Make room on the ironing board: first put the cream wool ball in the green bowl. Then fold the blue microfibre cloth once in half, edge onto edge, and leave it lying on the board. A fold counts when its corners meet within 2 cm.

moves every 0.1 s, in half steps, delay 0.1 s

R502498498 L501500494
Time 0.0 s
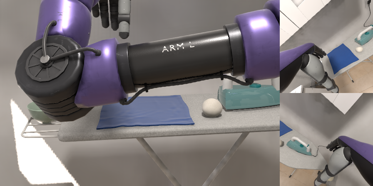C517 R658533560500600500494500600168t526482716i537682718m507683719r478684713l451681680e781475526 L486532526500600500508500400168t526519716i537317718m507317719r478316713l451319680e464540406

R500498496
Li502500500m501500500r500518502l500504502
Li503500500m502500500r501572489l503539511
L500498496i504500500m503500500r503602448l510593492
Lm503500500r504583408l513604443
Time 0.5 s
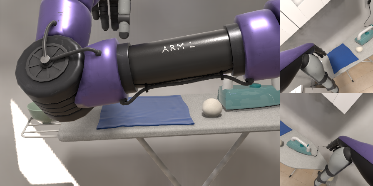C517 R658533560500600500494500600168t526482716i537682718m507683719r478684713l451681680e781475526 L487532526500600499508499400168t526519716i540318718m509317719r479395696l455371690e464539405

Lr504537427l508563421
Lr501506467l502515441
Ll500499479
Lt500499500i500502501m500501500r500499492l501498491
L512504501t500491502i500512501m500509500l501498495
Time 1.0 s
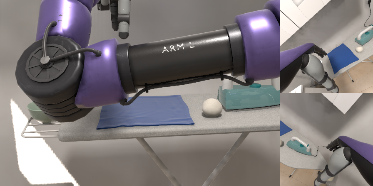C517 R658533560500600500494500600168t526482716i537682718m507683719r478684713l451681680e781475526 L487532526500600500508500400168t526519716i541318719m511317719r482431621l463433608e464540406

L529510511t500486502i500514501m500512500
L548516521t500486501i500511500m500512500
L562522526t500492500i500510499m500512500
L558522524i500511500m500512500
L545518516506502499500i501511500m500512500e494418477
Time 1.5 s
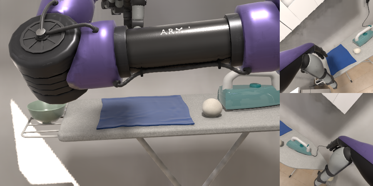C517 R658533560500600500494500600168t526482716i537682718m507683719r478684713l451681680e781475526 L499537532499600496507496400136t527501720i541340719m511337719r483430616l463432604e462525403

L533512511t500497498i500512500m500512500
L529512509509500495500t500490500i500511500m500512500
L531514513507498495500t500488500i500512500m500512500e504402478
L536514518t500489500i500512500m500512500
L548514523t500490500i500505500m500511500
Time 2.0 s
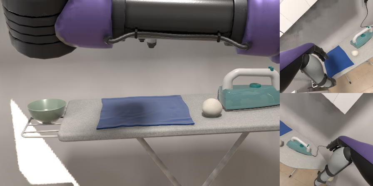C517 R658533560500600500494500600168t526482716i537682718m507683719r478684713l451681680e780475526 L508542538499600496507496400105t526490718i541359720m511357719r483430616l463432604e463502397

L556514528t500489500i500505500m500505500e525368514
L561520532510500497500t500489500m500503500e527392533
L567526535t500489500
L573530537t500498500i500503500m500503500l500500499
L579534540t500490499i500506499m500507499r500499496l500499496
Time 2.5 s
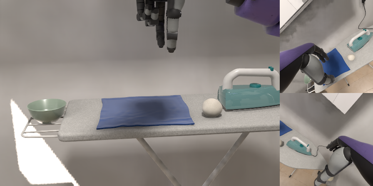C517 R658533560500600500494500600168t526482716i537682718m507683719r478684713l451681680e781475526 L525549548498600496507496400084t526475718i541365720m511364719r483430616l463432604e471470404

L582542542t500498500i500501500m500501500r500499500l501500500
L582550542t500490499i500502500m500503499r500499497l501500498
L579556540511502495500t500502500i500496500m500496500r500500502l500501502
L573562537i500497500
L567568533m500497501
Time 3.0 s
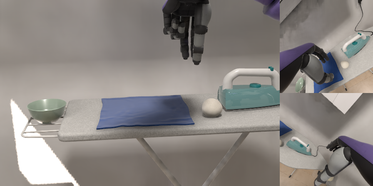C517 R658533560500600500494500600168t526482716i537682718m507683719r478684713l451681680e781475526 L546563560498600496507497400079t526470717i541365719m511365719r483430615l462432603e483453426

L561572530l501500501
L552574525
L540566518
L529554511
L520540506506502497500
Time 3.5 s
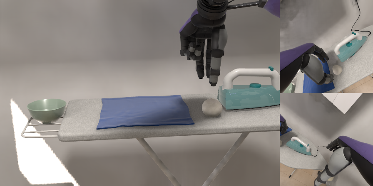C517 R658533560500600500494500600168t526482716i537682718m507683719r478684713l451681680e781475526 L559582567499600498507498400081t526472717i541364719m511364719r483430616l463432604e490453445

L514528503
L508512501
hold
hold
hold
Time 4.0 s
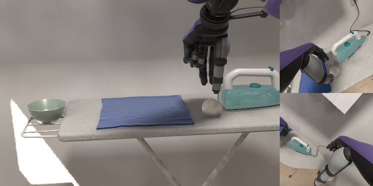C517 R658533560500600500494500600168t526482716i537682718m507683719r478684713l451681680e781475526 L561586567500600500506500400081t526472717i541364719m511364719r483430616l463432604e490455448

hold
hold
L500498496
hold
hold
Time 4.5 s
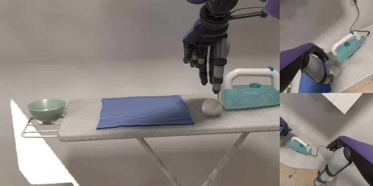C517 R658533560500600500494500600168t526482716i537682718m507683719r478684713l451681680e781475526 L561586567500600500506500400081t526472717i541364719m511364719r483430616l463432604e490456447

L498500496
L498514496
L500530498
L502546498
L502554500
L500552498
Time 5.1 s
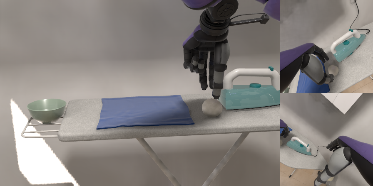C517 R658533560500600500494500600168t526482716i537682718m507683719r478684713l451681680e781475526 L561594568500600499506499400081t526472717i541364719m511364719r483430616l463432604e490460452

L500542496
L500528496
L500516498
L500506498
hold
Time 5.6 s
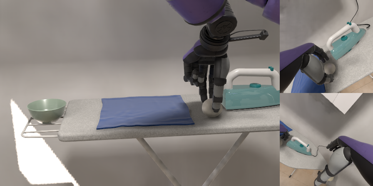C517 R658533560500600500494500600168t526482716i537682718m507683719r478684713l451681680e781475526 L561603568500600500506500400081t526472717i541364719m511364719r483430616l463432604e489464456

hold
hold
L500498496
hold
L500498496
hold
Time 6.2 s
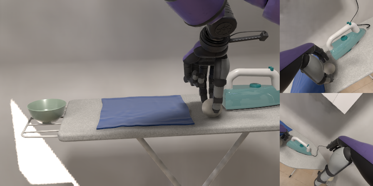C517 R658533560500600500494500600168t526482716i537682718m507683719r478684713l451681680e781475526 L561603568500600500506500400081t526472717i541364719m511364719r483430616l463432604e489465455

hold
Lt500496500i500504500m500504500
Lt500488500i500512500m500512500
Lt500488500i500512500m500512500
Lt500490500i500512500m500512500
Lt500491500i500505500m500505500
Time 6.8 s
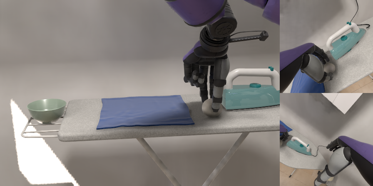C517 R658533560500600500494500600168t526482716i537682718m507683719r478684713l451681680e781475526 L561603568500600500506500400056t527460717i541378719m511377720r483430616l463432604e489465455

Lt500492500i500505500m500499500
Lt500501500i500501500m500502499
Lt500499499i500502499m500506498r500500497l500499498
L498496496t500500499r500500495l501499496
L498484496t500495499i500503500m500506499r500500495l501499496
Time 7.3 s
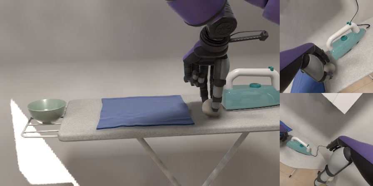C517 R658533560500600500494500600168t526482716i537682718m507683719r478684713l451681680e781475526 L561603568500600500506500400052t527459718i541383718m511379719r483430613l463431602e489465455

L494466497t500494499r500499495l501499496
L488448499r500499496l500499496
L478436498r500499496
L458428500m500505499
L438428502r499499499e497480470
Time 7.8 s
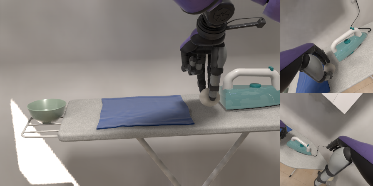C517 R658533560500600500494500600168t526482716i537682718m507683719r478684713l451681680e781475526 L556589568500600501506501400049t527458717i541385719m511380720r483429607l463430596e487459446

L415444504
L399464504
R498498498 L391484505
L387494505
L387498503
